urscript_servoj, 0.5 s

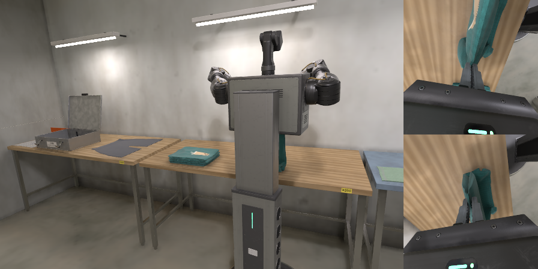R joints 106 -10 -113 92 -63 14 104, 457 54 254, 1 0 -100, -100 3 -1, 8. L joints 110 37 -123 119 -65 4 -103, 462 273 254, 1 0 -100, -100 2 -1, 4. Torso joints 856. Base. Camera -1199 -413 646, 82 53 -23, 54 -84 -6
servoj([1.8503, -0.1777, -1.9789, 1.6142, -1.1006, 0.2429, 1.8235]) # right
rq_move(238) # right
servoj([1.9281, 0.6489, -2.1486, 2.0794, -1.1277, 0.0693, -1.7964]) # left
rq_move(247) # left
set_torso([0.856])
set_base([0.000, 0.000, 0.0000])

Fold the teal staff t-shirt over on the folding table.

servoj([1.7004, -0.2317, -2.1302, 1.3776, -1.0197, 0.0816, 1.6627]) # right
rq_move(246) # right
servoj([1.7344, 0.5966, -2.1733, 1.8375, -0.9900, -0.1336, -1.9646]) # left
rq_move(255) # left
set_base([0.000, 0.000, 0.0002])
